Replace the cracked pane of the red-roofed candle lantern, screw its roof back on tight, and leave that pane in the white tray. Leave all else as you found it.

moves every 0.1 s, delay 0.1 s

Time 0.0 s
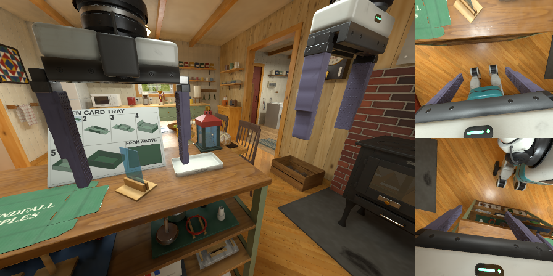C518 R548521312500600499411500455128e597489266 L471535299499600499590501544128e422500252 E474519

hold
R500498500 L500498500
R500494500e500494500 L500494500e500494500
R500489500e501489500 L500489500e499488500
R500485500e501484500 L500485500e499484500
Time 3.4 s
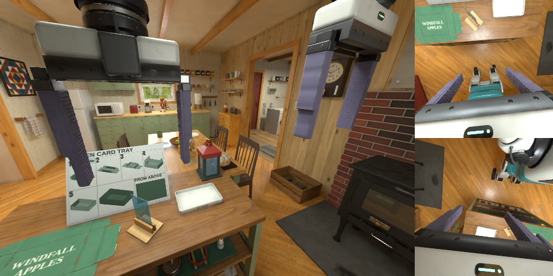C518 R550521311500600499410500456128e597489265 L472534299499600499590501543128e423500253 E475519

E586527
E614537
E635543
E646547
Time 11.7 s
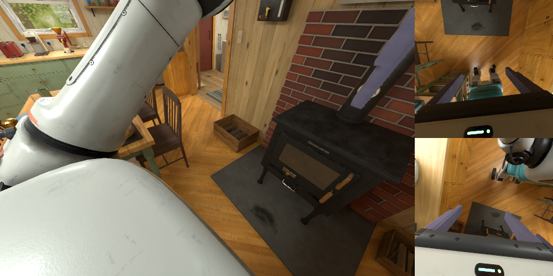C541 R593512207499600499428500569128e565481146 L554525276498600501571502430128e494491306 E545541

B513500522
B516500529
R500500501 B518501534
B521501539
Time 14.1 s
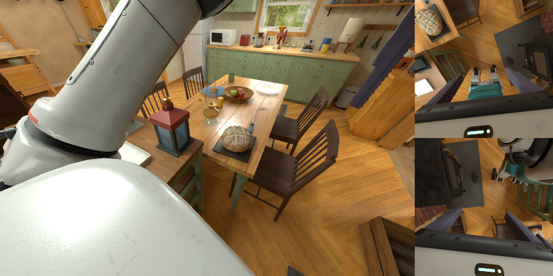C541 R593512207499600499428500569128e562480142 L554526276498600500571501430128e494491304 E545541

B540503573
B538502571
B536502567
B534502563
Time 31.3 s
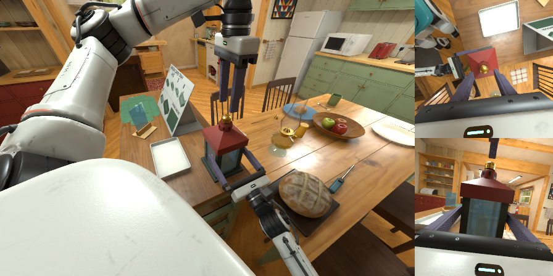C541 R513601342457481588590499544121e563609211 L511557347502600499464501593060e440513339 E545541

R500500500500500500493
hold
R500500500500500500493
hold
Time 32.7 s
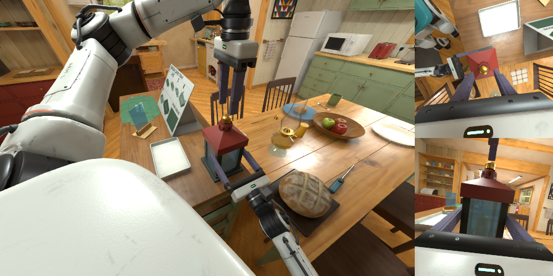C541 R513601342457481588590499544112e563609211 L511559347502600499464501593060e439514339 E545541

L500513501
L500513501
L500513500
L500513499
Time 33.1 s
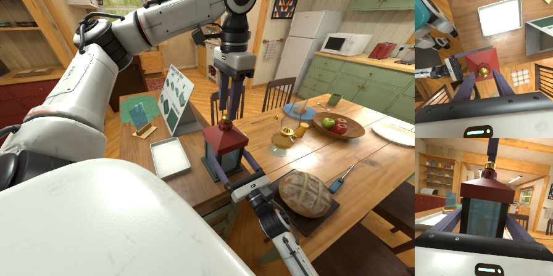C541 R513601342457481588590499544112e563609211 L511565347502600499464501593046e438517340 E545541

L500512499
L499509500e498500500
L500507500
L500504500
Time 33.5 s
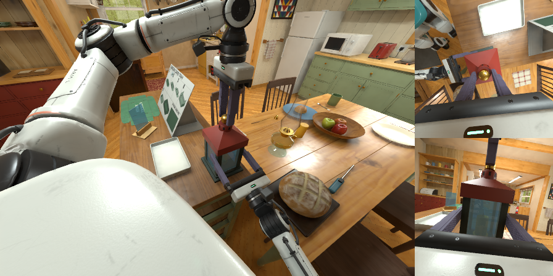C541 R513601342457481588590499544112e563609211 L510570347501600499464501593046e437519340 E545541

hold
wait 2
L500500500500500500460
L500500500500500500460
L500500500500500500460
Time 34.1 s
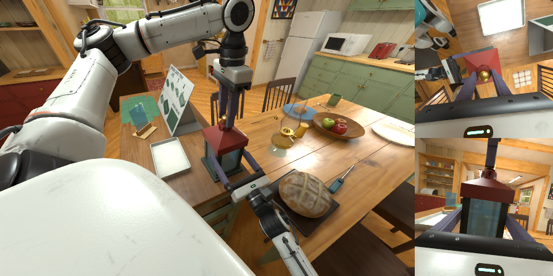C541 R513601342457481588590499544112e563609211 L511572347502600499464501593046e437519340 E545541

hold
L500500499500500500490
L500500499500500500490
L500500499500500500490
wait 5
L500499499500497500500
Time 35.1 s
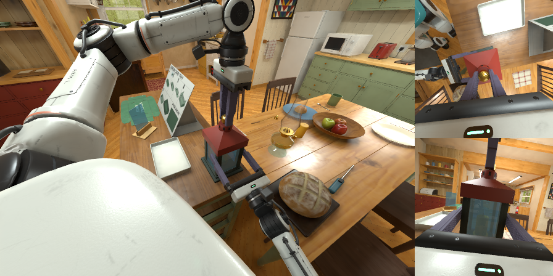C541 R513601342457482588590499544112e563609211 L510572347502600499464501593031e437519340 E545541

L500499499500492500500
L500499499500487500500
L500499499500484500500
L500499499500482500500
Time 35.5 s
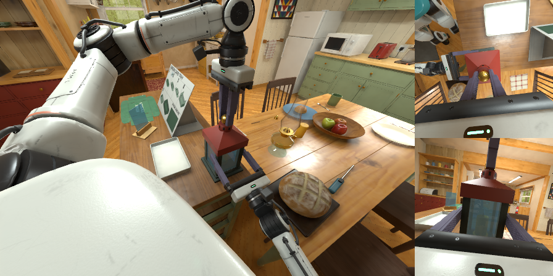C541 R513601342457481588590499544112e563609211 L510572347502600499451501587031e437519340 E545541

L500499499500481500500
L500499499500481500500
L500499499500481500500e500495498
L500499499500481500500
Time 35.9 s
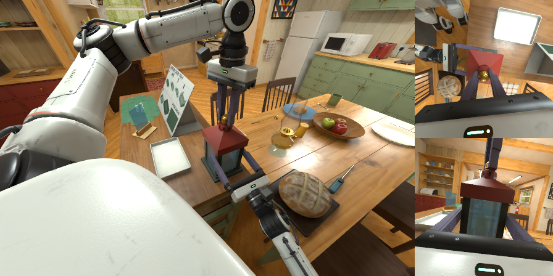C541 R513601342457482588590499544112e563609211 L510571347502600500429501570031e437519340 E545541

L500499499500481500500
L500499499499481500500
L500499500499481500500
L500499500500481500500
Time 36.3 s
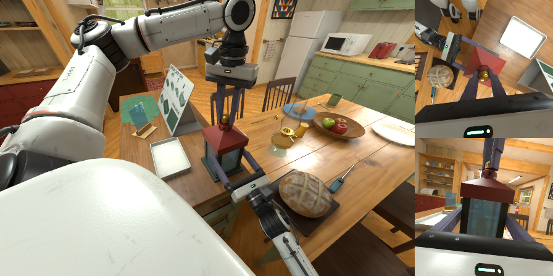C541 R513601342457481588590499544112e563609211 L510571347502600500411501546031e437517340 E545541

L500499500500482500500
L500499500500482500500e499495498
L500499500500481500500
L500499500500481500500
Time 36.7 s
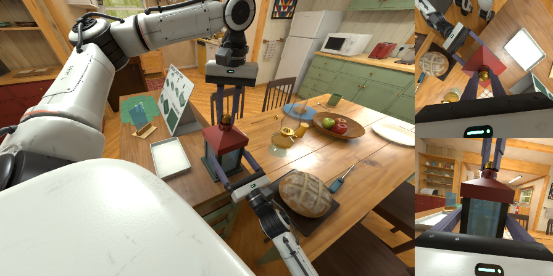C541 R513601342457482588590499544112e563608211 L510571347502600501402501520031e437516340 E545541

L500499500500481500500
L500499500500482500500
L500499500500482500500
L500499500500481500500
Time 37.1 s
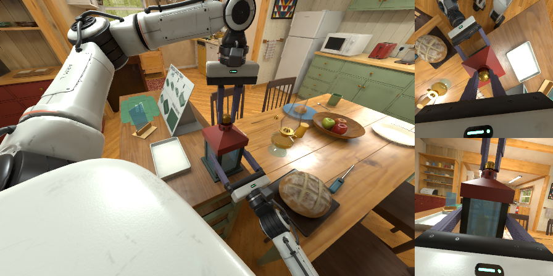C541 R513601342457481588590499544112e563608211 L509571346501600501400501491031e437516339 E545541

L500498500500481500500
L499498500500482500500e499495498
L499498500500482500500
L499499500500481500500
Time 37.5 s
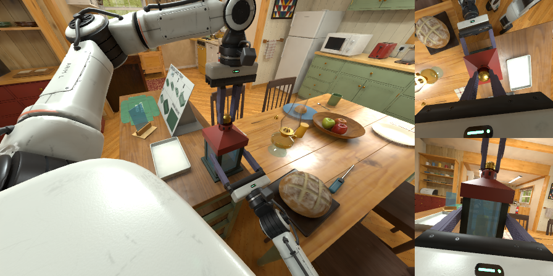C541 R513601342457481588590499544112e563608211 L509571346501600501407501463031e437515339 E545541

L499499500500481500500
L499499499500482500500
L499498499500482500500
L499498500500481500500e498495498
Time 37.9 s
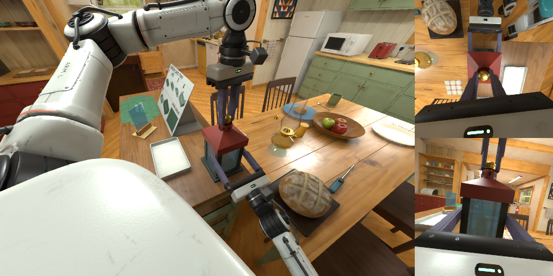C541 R513601342457481588590499544112e563609211 L509571346501600502422501438031e437514339 E545541

L499498500500481500500
L498498500500482500500
L498498499500482500500
L498498499500481500500
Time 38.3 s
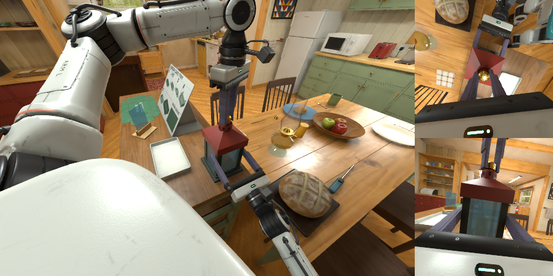C541 R513601342457481588590499544112e563609211 L509571345500600502442502418031e436513338 E545541

L498498499500481500500
L498498499500482500500
L498497499500482500500e499495498
L498497499500482500500
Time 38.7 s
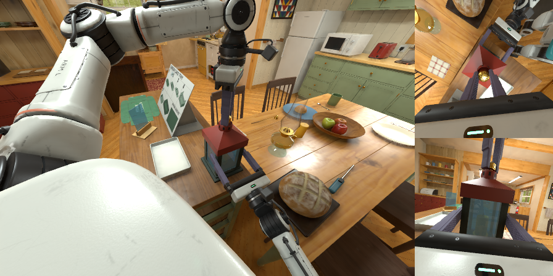C541 R513601342457481588590499544112e563609211 L510571345500600502468502405031e436513338 E545541

L498497499500482500500
L498497499500481500500
L498498499500481500500
L498498499500482500500
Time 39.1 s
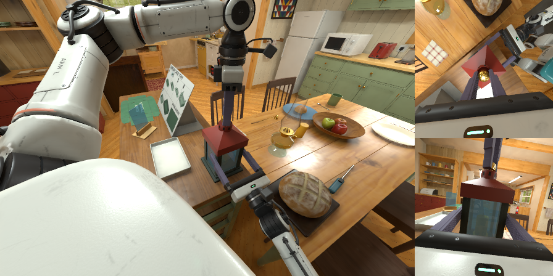C541 R513601342457481588590499544112e563609210 L510571345500600502497502400031e436512338 E545541

L498497498500482500500e500494497
L498497498500482501500
L498497498500483501500
L499497498500486500500
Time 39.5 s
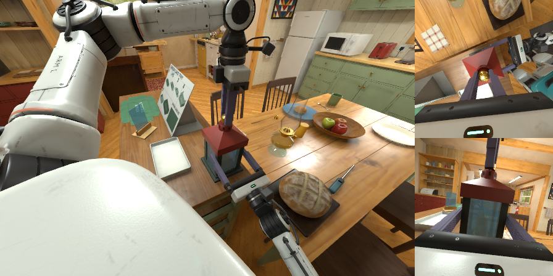C541 R513601342456481588590499544112e563608210 L510571345499600502525502403031e436510337 E545541

L499497498500491500500
L499497498500496501500
hold
hold
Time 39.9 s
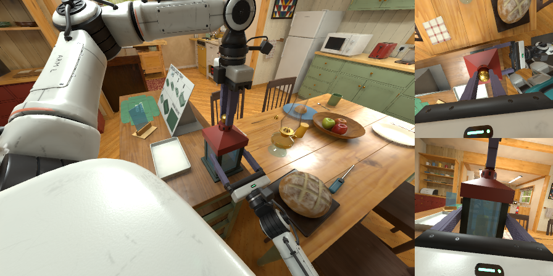C541 R513601342456481588590499544112e563608210 L511571345499600501536502407031e436510337 E545541

L499497498500497500500
L500497499500492500500
L500497499500487500500
L500497499499483500500
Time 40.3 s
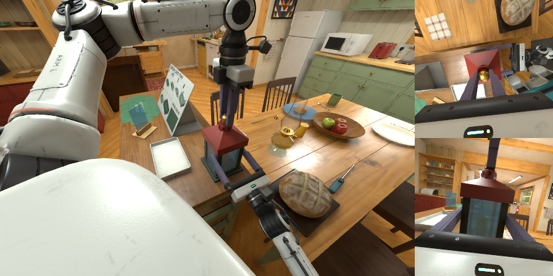C541 R513601342456481588590499544112e563608211 L511571345499600501545502410031e436510337 E545541

L500497499499482500500e501495498
L500498499500482500500
L500498499500481500500
L500498499500481500500
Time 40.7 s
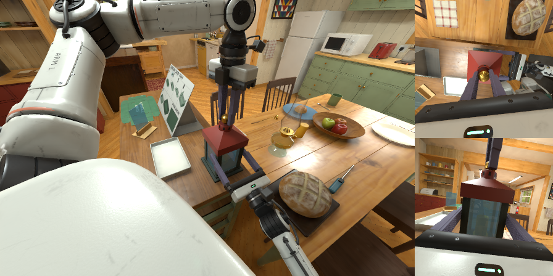C541 R513601342456481588590499544112e563608211 L511571345499600501568501426031e436509336 E545541

L500498499500481500500
L500498499500481500500
L500498500500482500500e501494497
L500498500500482500500
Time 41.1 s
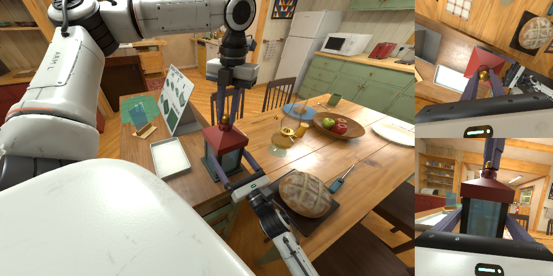C541 R513601342456482588590499544112e563608211 L511571345498600500586501449031e436508336 E545541

L500497499500481500500
L500497499500481500500
L500497499500481500500
L500497499500482500500
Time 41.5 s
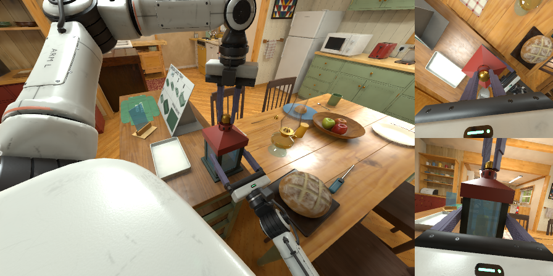C541 R513601342456482588590499544112e563608211 L511571345498600500597501476031e436506335 E545541

L500497499500482500500
L500497499500481500500e500494497
L500497499500481500500
L500497499500481500500
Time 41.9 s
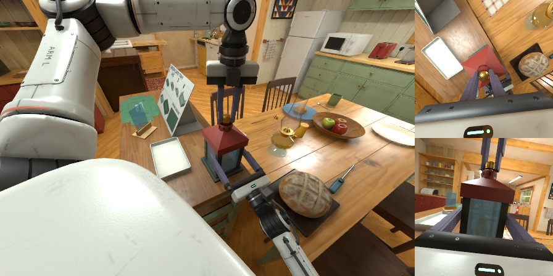C541 R513601342456482588590499544112e563608211 L512571346499600499600501505031e436505334 E545541

L500497499500481500500
L500497499500482500500
L500497499500482500500e500501501
L500497499500481500500
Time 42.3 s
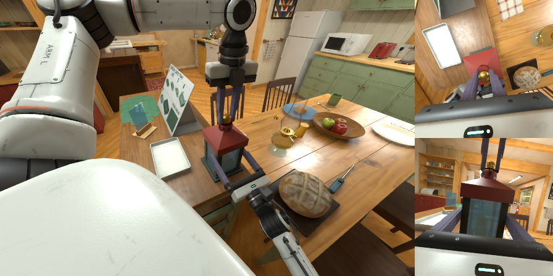C541 R513601342456482588590499544112e563608211 L512571346499600499594501533031e436504334 E545541

L501497499500481500500
L501497499500481500500
L501497499500481500500
L501497499500482500500
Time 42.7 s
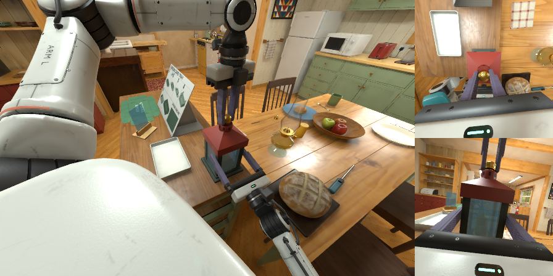C541 R513601342456482588590499544112e563608211 L512571346499600499580501559031e436504334 E545541

L501497499500482499500
L501496499500481499500
L501496499500481500500
L501496499500481500500
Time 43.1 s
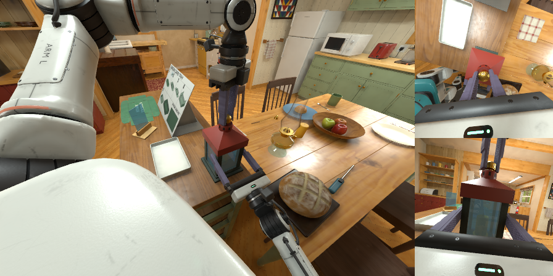C541 R513601342456481588590499544112e563609210 L511571347500600499560501580031e436504334 E545541

L501496499500481499500
L501496499500482499500
L501496499500482500500e500494496
L501497499500482500500
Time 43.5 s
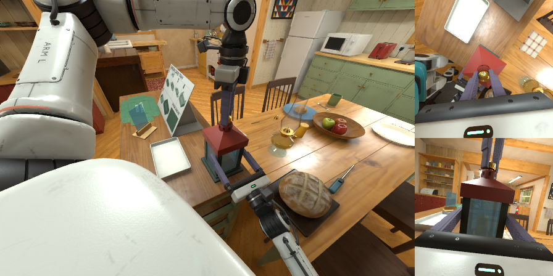C541 R513601342457481588590499544112e563609210 L511571347500600498535501594031e436503333 E545541

L501497499500485500500
L501497499500490499500
L501497499500495499500
hold
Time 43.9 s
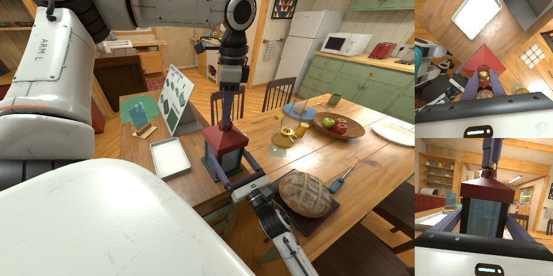C541 R513601342457482588590499544112e563608210 L511571347500600498516501599031e437501332 E545541

hold
L501497499500500500514
L501497499500500500512
hold
hold
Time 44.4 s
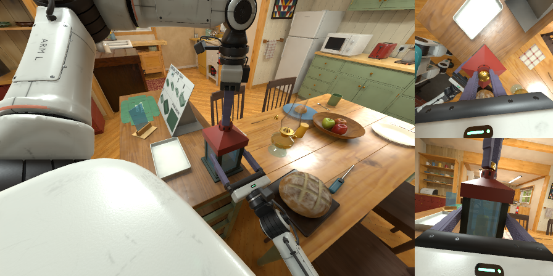C541 R513601342457482588590499544112e563609211 L511571347501600499514501599043e437501332 E545541

hold
hold
L500502501500502500500
L500501501500509500500
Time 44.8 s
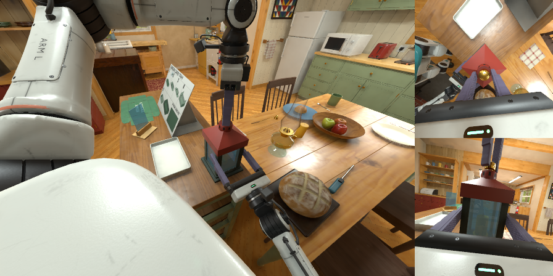C541 R513601342457482588590499544112e563608211 L511570347501600499515501599043e437501332 E545541

L500500500500519500500
L500500500500532500500e499504502
L500501500500543500500
L500500500500548500500
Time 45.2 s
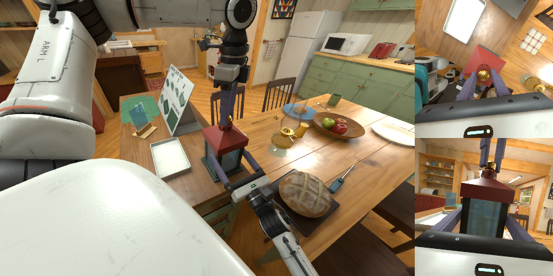C541 R513601342457482588590499544112e563608211 L512570347500600499551501586043e437502333 E545541

L499500500500550500500e500506504
L499500500500551500500
L500500500500551500500
L500500500500551501500e501506503
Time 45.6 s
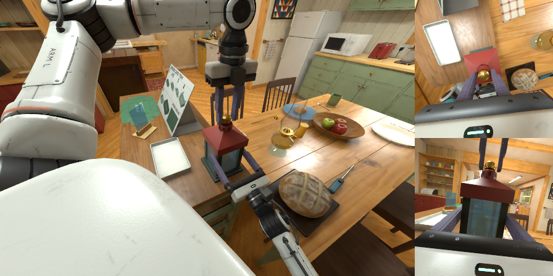C541 R513601342457482588590499544112e563609211 L512571346499600499596501527043e436506335 E545541

L500500500500551500500
L500500500500551500500
L500500500500551500500e501505502
L500500500500551500500
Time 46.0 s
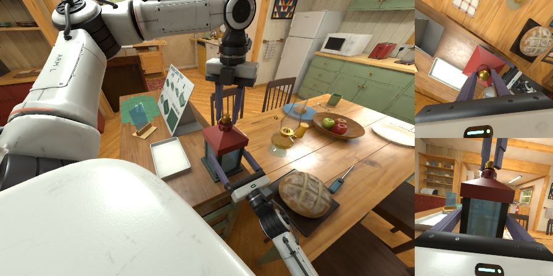C541 R513601342457482588590499544112e563608211 L511571345499600500587501451043e436510337 E545541

L500499500501551500500
L500500500501551500500e501504502
L500500500500551500500
L500500500500551500500
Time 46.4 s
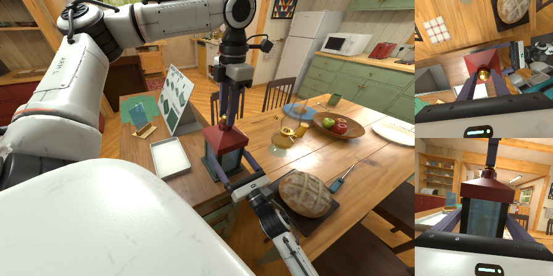C541 R513601342457482588590499544112e563608211 L510570345499600501527502404043e436511338 E545541

L500500500500551500500e501504502
L500500500500551500500
L500500500501551500500
L500501500501551500500e501504502
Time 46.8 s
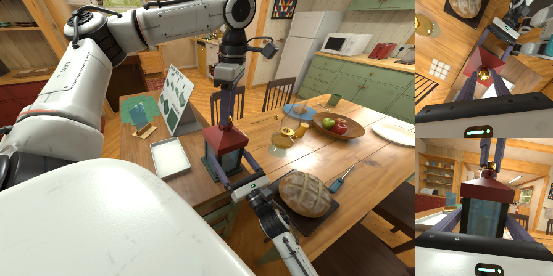C541 R513601342457482588590499544112e563609211 L510570346500600501451501413043e437514339 E545541

L500500500500551500500
L500500500500551500500
L500500501500551500500e501504501
L500500500500551500500
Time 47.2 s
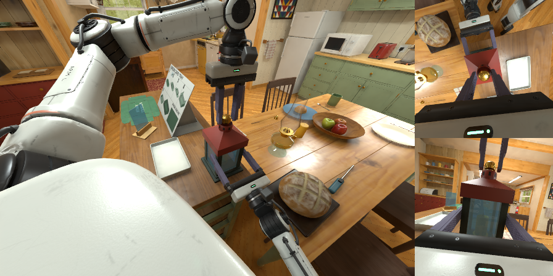C541 R513601342457482588590499544112e563609211 L509571346501600501404502473043e437517340 E545541

L500500500500551500500
L499500501500551500500e500503501
L500500501500551500500
L500500500500549500500
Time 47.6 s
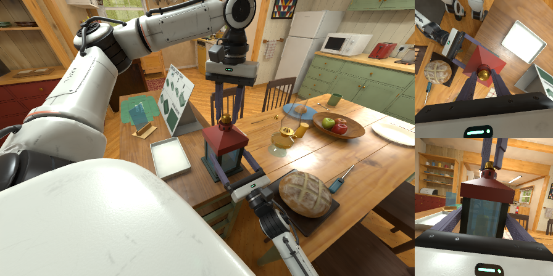C541 R513601342457482588590499544112e563609211 L510570347502600500413502549043e438518340 E545541

L500500500500546500500e500503501
L500500500500536499500
L501500500500525499500
L501501500500513500500
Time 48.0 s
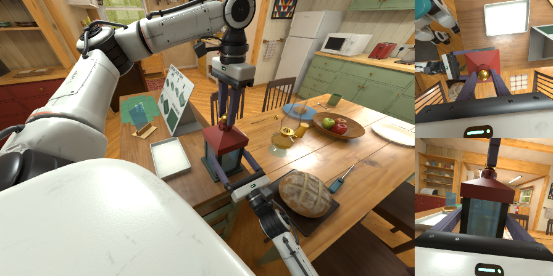C541 R513601342457482588590499544112e563609211 L511570348502600499457502590043e438520341 E545541

hold
hold
hold
L499500499
L499501499500500500460
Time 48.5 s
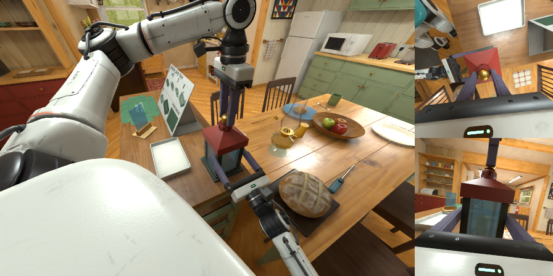C541 R513601342457481588590499544112e563609211 L511570347501600499464502593043e438520341 E545541

L499501499500500500460
L500500500500500500460
hold
L500500500500500500465
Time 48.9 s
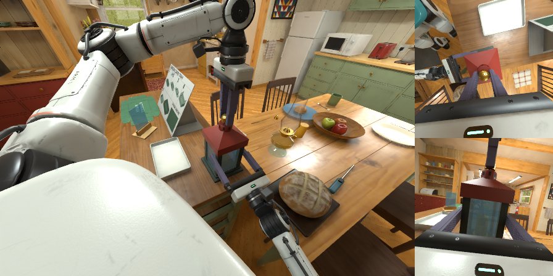C541 R513601342457481588590499544112e563609211 L511571347501600499464502593031e438520341 E545541

hold
L500500499500499500500
L500500499500495500500
L500500499500490500500
L500500499500483500500
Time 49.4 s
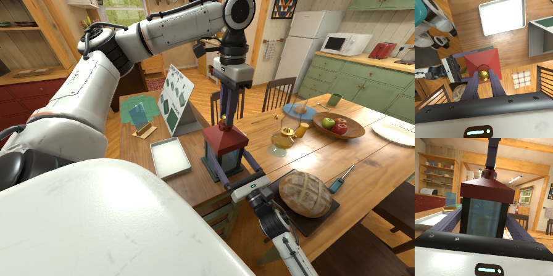C541 R513601342457481588590499544112e563609211 L511571347502600499461502592031e438520341 E545541

L500500499500477500500
L500500499500471500500e499495498
L500500499500466500500
L500500499500463500500
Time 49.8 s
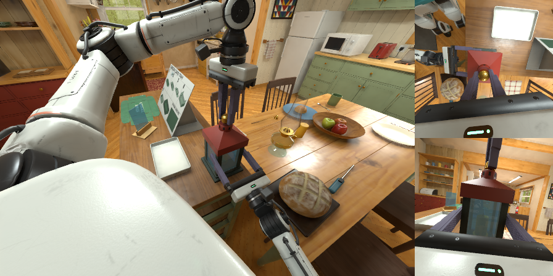C541 R513601342457481588590499544112e563609211 L510570347502600500433502574031e437519341 E545541

L500500499500463500500
L500500499500463500500e499495499
L500500499500463500500
L500500499500464500500
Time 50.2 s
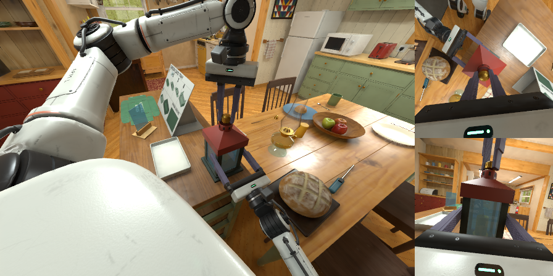C541 R513601342457481588590499544112e563609211 L510571347502600501404502526031e437518340 E545541

L500500499499465500500e499496498
L500500499499471500500
L500500498500476500500
L500500498500473500500
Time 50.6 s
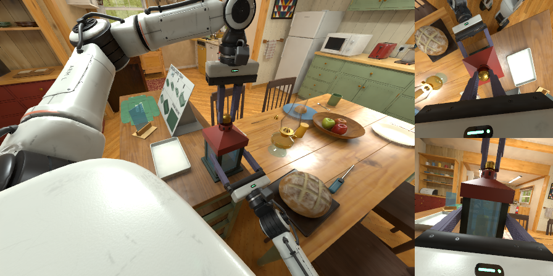C541 R513601342457482588590499544112e563609211 L509571346501600501403502476031e437516340 E545541

L500500498500467500500
L500500498500464500500e498495498
L500500498500464500500
L499500499500464500500
